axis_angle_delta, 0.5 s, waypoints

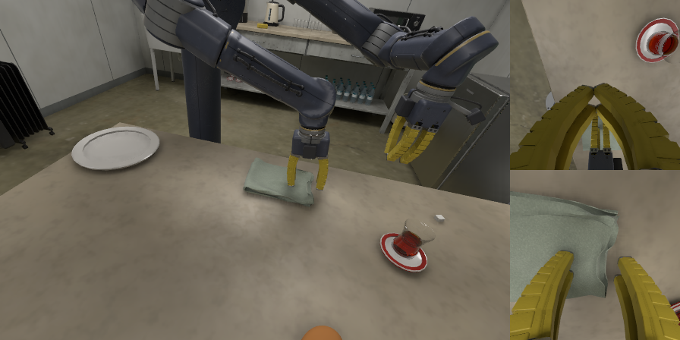R 550 266 25, 10 10 -99, 43 89 13, 59. L 630 437 159, 0 0 -100, 91 -43 0, 0. Camera 1002 -21 453, -76 22 -62, 21 97 9

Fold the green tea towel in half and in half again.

right position: -2.9 -6.1 4.4; rotation: -0.64 0.77 0.00 3.7; gripper: 3.6
left position: 0.0 0.0 0.0
